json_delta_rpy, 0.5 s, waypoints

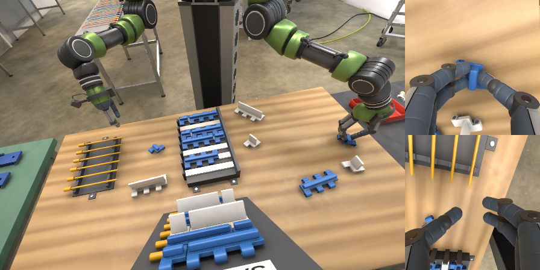R 457 -182 123, -6 -7 -100, -68 -73 9, 27, tips 0 -22 145, 12 21 146, -12 21 146. L 231 615 30, 1 -8 -100, -9 99 -8, 10, tips 0 15 146, 12 -12 147, -12 -12 147. Base. Camera 778 328 576, -57 -29 -77, -35 93 -10

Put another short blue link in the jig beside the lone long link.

{"right": {"position": {"x": 0.2, "y": 0.6, "z": -0.1}, "thumb": {"thumb_x": 0.0, "thumb_y": -0.1, "thumb_z": 0.0}, "index": {"index_x": 0.0, "index_y": -0.6, "index_z": -0.6}, "middle": {"middle_x": 0.0, "middle_y": -0.6, "middle_z": -0.6}}, "left": {"position": {"x": 21.6, "y": -38.8, "z": 22.0}, "rotation": {"roll": -0.1, "pitch": 0.1, "yaw": -7.3}, "grip": 0.00, "thumb": {"thumb_x": 0.0, "thumb_y": -21.3, "thumb_z": -10.7}, "index": {"index_x": 0.0, "index_y": 16.6, "index_z": -7.6}, "middle": {"middle_x": 0.0, "middle_y": 16.9, "middle_z": -7.6}}, "base": {"forward": 0.1, "left": 0.2, "turn_left": 0.0}}
